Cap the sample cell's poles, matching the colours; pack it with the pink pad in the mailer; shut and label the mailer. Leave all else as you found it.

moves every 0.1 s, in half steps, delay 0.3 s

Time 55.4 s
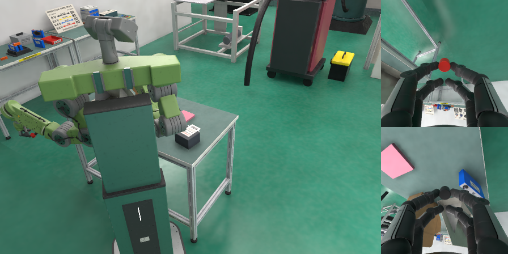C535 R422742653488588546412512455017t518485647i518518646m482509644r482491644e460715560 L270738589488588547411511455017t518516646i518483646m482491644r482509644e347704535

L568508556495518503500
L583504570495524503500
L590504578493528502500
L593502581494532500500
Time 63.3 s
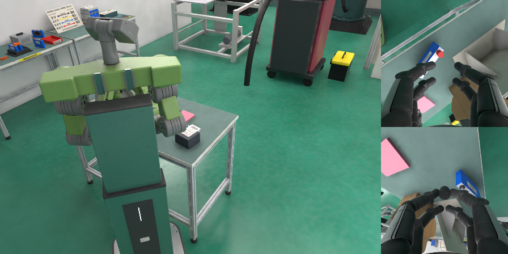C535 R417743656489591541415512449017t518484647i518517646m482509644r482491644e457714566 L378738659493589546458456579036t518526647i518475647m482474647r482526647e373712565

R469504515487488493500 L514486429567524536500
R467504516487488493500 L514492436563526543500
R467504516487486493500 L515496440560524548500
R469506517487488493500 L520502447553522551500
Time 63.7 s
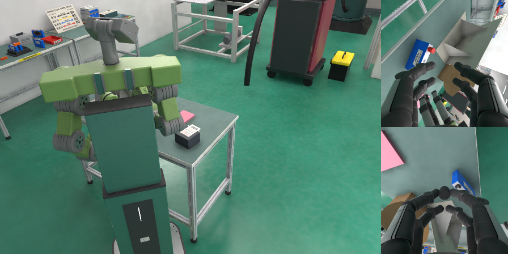C535 R411744658491594533419513443017t518484647i518517646m482509644r482491644e452711573 L380733645489555583477418552036t518526647i518474647m482474647r482526647e369727529

R472506514489488495500 L524506454547520551500
R474506514489488495500 L527512459543518552500
R474506512489488495500 L530518464539516557500
R474508514487488495500 L532524471535512565500
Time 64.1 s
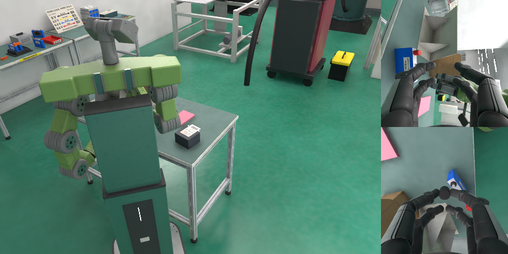C535 R404746662494597523425511434017t518484647i518517646m482509644r482491644e446707583 L383732634492516598514402517036t518526647i518474647m482474647r482526647e360730504

R476510515487486495500 L536534480530508569500
R478510513488488497500 L539542491525506572500
R481510510490488498500 L547552503516502576500
R483508508490490498500 L550562515507498578500
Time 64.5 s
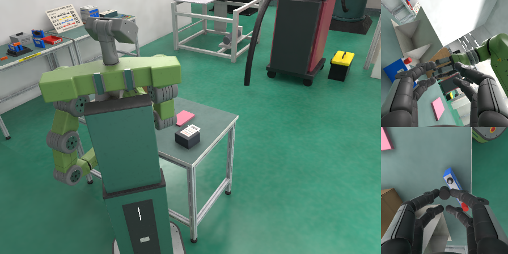C535 R399748665496599513432507427017t518484647i518517646m482509644r482491644e440702591 L388735628501489599555417490036t518526647i518474647m482474647r482526647e354732497

R484508506492490498500 L554570524499498578500
R486508505492492498500 L557574529494496575500
R491508502494494499500 L560572525494494573500
R496508501494494499500 L558564517498494565500
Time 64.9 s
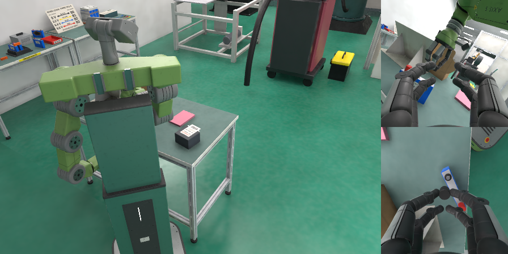C535 R395750668498600505439503421017t518484647i518517646m482509644r482491644e435697598 L398747630510482598590459484036t518526647i518474647m482474647r482526647e355735503

R498508500 L547544503504496550500
R500506500498496500500 L531524491506498533500
L517508490504500516500
L505502495
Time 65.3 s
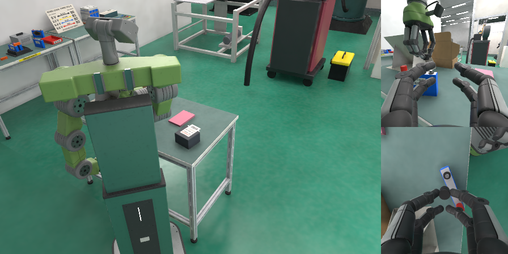C535 R393752668499600500443500418017t518484647i518517646m482509644r482491644e433695602 L409761635512490599599507489036t518526647i518474647m482474647r482526647e360739514

L500500498500500500500
hold
hold
hold
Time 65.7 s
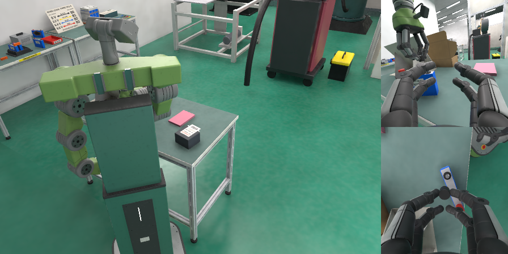C535 R393753669500600499444499417017t518484647i518517646m482509644r482491644e432695603 L412763634513488599598518490036t518526647i518474647m482474647r482526647e361739517

R509510488 L500498498
R518522476
R522530470
R520528476
R514528485
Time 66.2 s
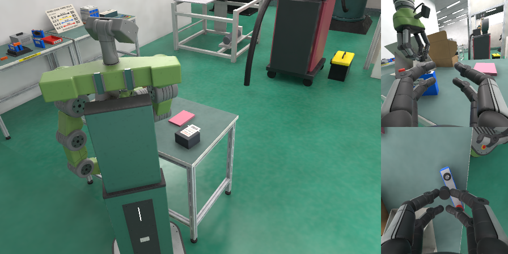C535 R394755667500600500444499417017t518484647i518517646m482509644r482491644e433695602 L412763634512489599598518490036t518526647i518474647m482474647r482526647e361739517

R506526493
R500520498
R498514500
R500506500
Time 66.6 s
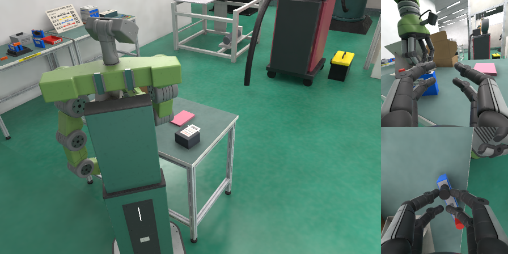C535 R397761663499600500444499417017t518484647i518517646m482509644r482491644e436701598 L412763634512488599598518490036t518526647i518474647m482474647r482526647e361739517

hold
hold
R500502498
Rt500505499i500494498
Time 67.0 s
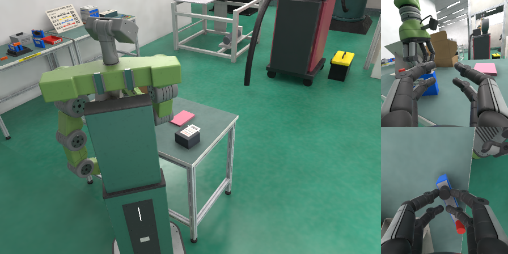C535 R397763664500600499444499417017t518484647i518517646m482509644r482491644e436702598 L412763634512489599598518490036t518526647i518474647m482474647r482526647e361739517

Rt500502500i500498500
Rt500499500i500501500m500501500r500499500
Rt500498500i500501500m500502500r500498500
Rt500498500i500502500m500503500r500497500
Rt500498500i500502500m500503500r500497500
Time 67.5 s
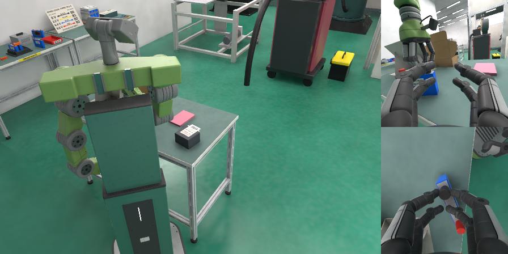C535 R397763664500600500444499417018t518484647i518518646m482509644r482491644e436702598 L412763634512489599598518490036t518526647i518474647m482474647r482526647e361739517

Rt500495500i500506500m500507501r500493501
Rt500492500i500507500m500511502r500489502
Ri500505500m500511502r500489502
Rm500508501r500492501
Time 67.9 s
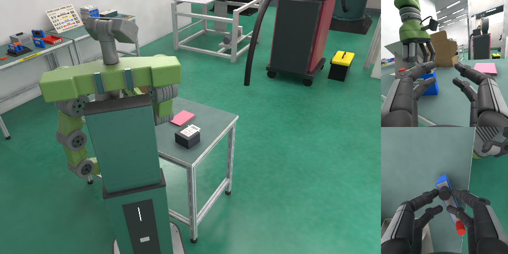C535 R397764664500600499444499417022t518482647i518520646m482512644r482488644e436702598 L412763634512489599598518490036t518526647i518474647m482474647r482526647e361739517

Rm500505501r500495501
hold
hold
hold
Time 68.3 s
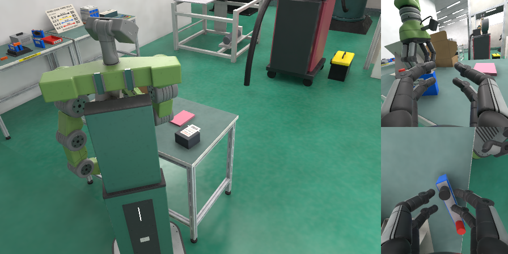C535 R397764664500600500444499417036t518474647i518526646m482523646r482477646e436702598 L412763634512489599598518490036t518526647i518474647m482474647r482526647e361739517

R502474499
R505452503
R515462520
R525490533
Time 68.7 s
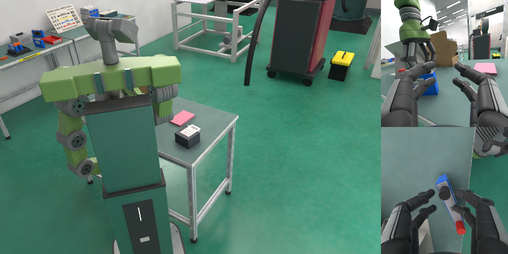C535 R397763664500600499444499417036t518474647i518526647m482525647r482475647e436702598 L412763634512489599598518490036t518526647i518474647m482474647r482526647e361739517

R518514527
R507524512
R502518500500500500500
hold
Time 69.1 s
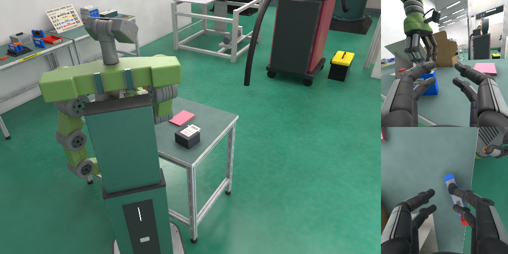C535 R400758668499600499444499417036t518474647i518526647m482525647r482475647e437699601 L412763634512489599598518490036t518526647i518474647m482474647r482526647e361739517

Ri500502502
hold
R502508499t500498500i500505503m500503500r500497500 L498500500
R503488497t500492500i500512503m500509500r500491500 L489498485502500500500
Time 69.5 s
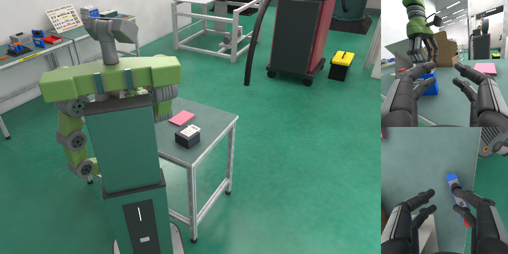C535 R400759669499600499444499417035t518474647i518525645m482525647r482475647e436699602 L412763633512488599598518490036t518526647i518474647m482474647r482526647e361739517

R501464494502498499500t500487499i500519502m500514500r500486500 L478496466502500499500
R492450492514484493500t500484500i500523500m500517500r500483500 L464492446505500497500
R481450485526468488500t500483500i500518499m500518500r500482500 L454488431509502496500
R470462478533454477500t500483500i500515499m500518500r500482500 L448488421514502495500
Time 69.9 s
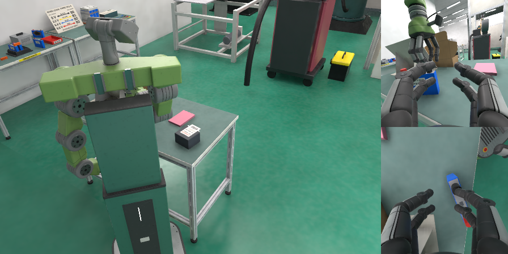C535 R400758669500600499444499417047t518469647i518532648m482530647r482469647e436698602 L411763632512488599598518490036t518526647i518474647m482474647r482526647e360739516

R465474477537446468500t500482500i500514500m500518500r500482500 L447490416516500494500
R464486479536442462500t500485500i500516500m500518500r500482500 L444490418516500494500
R467492477535442459500t500483499i500517499m500518499r500482499 L442490419517498496500
R469496478534444457500t500490500i500512499m500513499r500487499 L444490418519498499500
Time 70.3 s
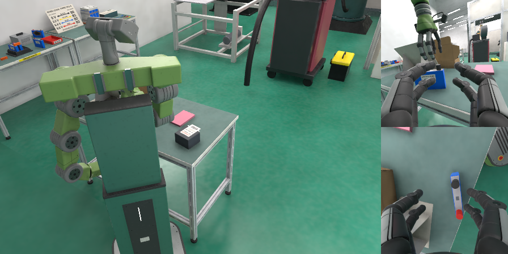C535 R396749667509598518468520408091t518447647i518554647m482552647r482448647e435700595 L401761617513482597598516490036t518526647i518474647m482474647r482526647e351736506

R473498477533444453500t500492500 L447490416521498499500
R477500478531444450500 L447490416522498503500
R481504479526448453500 L447492423523496508500
R487506484519464464500 L461496443519496507500
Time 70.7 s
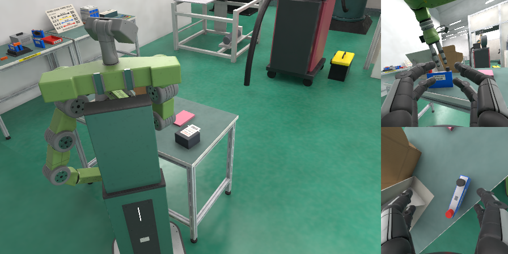C535 R389746664523584549517546413126t519429647i518573646m482573646r482427646e431709583 L389759600512470595599514492036t518526647i518474647m482474647r482526647e341731498

R496504491512478476500 L478498466514498503500e468492537
R499504496508486484500 L485498476e455494581
R501506496507486487500 L490500483505498503500e449496619
R499506496507486487500 L494502490e463502621
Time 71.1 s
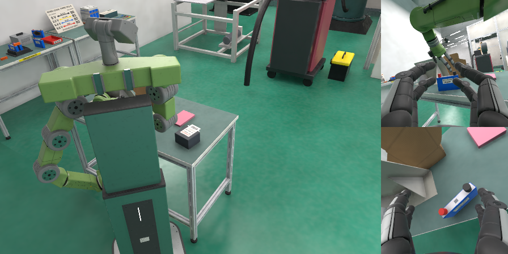C535 R384746660527567570557547433126t519426647i518574646m482574646r482426646e431716574 L379757586512459590598519496036t518526647i518474647m482474647r482526647e331726499

R500504494508486485500 Le487504583
R500502494508488485500 L505500497502498500500
R502500492505490489500
hold
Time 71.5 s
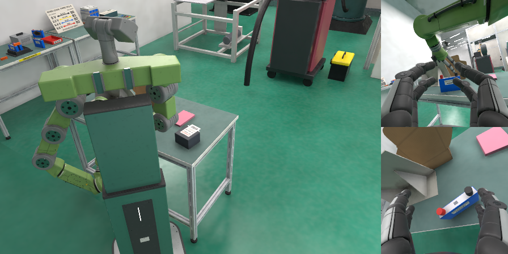C535 R384747660526560576568544442126t519426647i518574646m482574646r482426646e433717572 L376757583513457589598521496036t518526647i518474647m482474647r482526647e321725519

R502498499
hold
hold
hold
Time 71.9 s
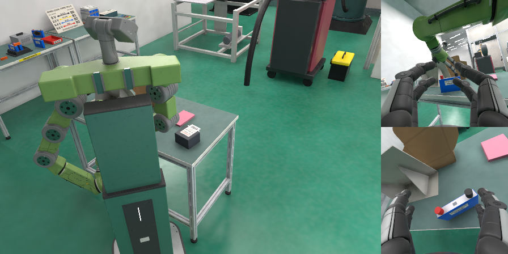C535 R383747659525556579574541447126t519426647i518574646m482574646r482426646e434719570 L377757583512456589598521497036t518526647i518474647m482474647r482526647e321725523

hold
L504498499
hold
L504500499
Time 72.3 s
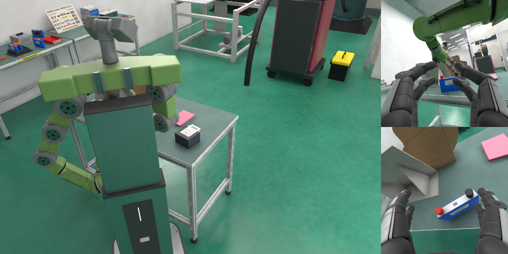C535 R383748659526556579574541447126t519426647i518574646m482574646r482426646e434719570 L377757583512456589598521497036t518526647i518474647m482474647r482526647e321725523

R502500499
hold
hold
L500498500500498500500
